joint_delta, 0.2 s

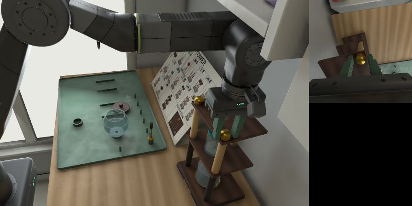R joints 5 45 44 0 90 -92, 688 -119 305, 1 0 -100, -100 5 -1, 35. Torso joints 511. Base. Camera 416 -498 734, 19 76 -62, 97 -22 3

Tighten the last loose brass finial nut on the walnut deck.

R501500501501500439465 B500500500
